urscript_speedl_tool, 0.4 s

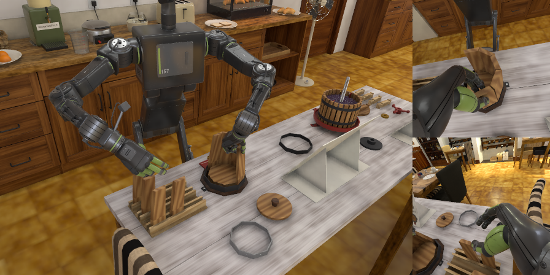R -121 628 793, 54 71 46, 63 3 -77, 34, tips 15 23 124, 23 71 126, 6 71 125, -10 40 66, -21 39 60. L 164 752 1049, 40 90 15, 77 -24 -59, 8, tips 16 -36 125, 22 -59 122, 5 -58 120, -10 -40 66, -21 -39 60. Base. Camera 1679, 2 55 83, 100 -4 0

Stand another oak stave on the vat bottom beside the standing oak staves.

speedl(in_tool([0.000, 0.000, 0.000, 0.00, 0.00, 0.00]), a=5) # right
rq_move(165) # right
set_thumb([0.000, 0.000, 0.000]) # right
set_index([0.000, 0.000, 0.000]) # right
set_middle([0.000, 0.000, 0.000]) # right
set_ring([0.000, 0.000, 0.000]) # right
set_little([0.000, 0.000, 0.000]) # right
speedl(in_tool([0.001, 0.002, -0.003, 0.00, 0.00, 0.00]), a=5) # left
rq_move(195) # left
set_thumb([0.000, 0.052, 0.007]) # left
set_index([0.001, -0.033, 0.008]) # left
set_middle([0.000, -0.031, 0.009]) # left
set_ring([0.000, 0.000, 0.000]) # left
set_little([0.000, 0.000, 0.000]) # left
set_base([0.000, 0.000, 0.000])
